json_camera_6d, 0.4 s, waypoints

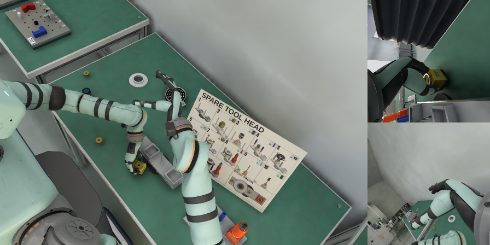R -86 -84 722, -86 -46 22, 51 -74 44, 81, tips 13 -10 103, 18 89 104, 3 90 105. L -171 165 1123, 30 65 69, 39 -75 54, 29, tips 13 -19 105, 17 -60 105, 3 -61 105. Base. Camera 1080, 10 -55 -83
{"right": {"position": [-0.086, -0.084, 0.722], "rotation": [0.036, -0.490, -0.871, 0.509, -0.741, 0.438], "gripper": 0.081, "thumb": [0.013, -0.010, 0.103], "index": [0.018, 0.089, 0.104], "middle": [0.003, 0.090, 0.105]}, "left": {"position": [-0.171, 0.165, 1.123], "rotation": [-0.872, -0.107, 0.478, 0.387, -0.748, 0.539], "gripper": 0.029, "thumb": [0.013, -0.019, 0.105], "index": [0.017, -0.060, 0.105], "middle": [0.003, -0.061, 0.105]}, "base": [0.000, 0.000, 0.000]}

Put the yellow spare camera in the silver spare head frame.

{"right": {"position": [-0.086, -0.084, 0.722], "rotation": [0.035, -0.490, -0.871, 0.509, -0.741, 0.437], "gripper": 0.081, "thumb": [0.013, -0.010, 0.103], "index": [0.018, 0.089, 0.104], "middle": [0.003, 0.090, 0.105]}, "left": {"position": [-0.165, 0.144, 1.097], "rotation": [-0.899, -0.051, 0.435, 0.310, -0.777, 0.549], "gripper": 0.014, "thumb": [0.015, -0.039, 0.099], "index": [0.017, -0.045, 0.102], "middle": [0.003, -0.052, 0.103]}, "base": [0.000, 0.000, 0.001]}
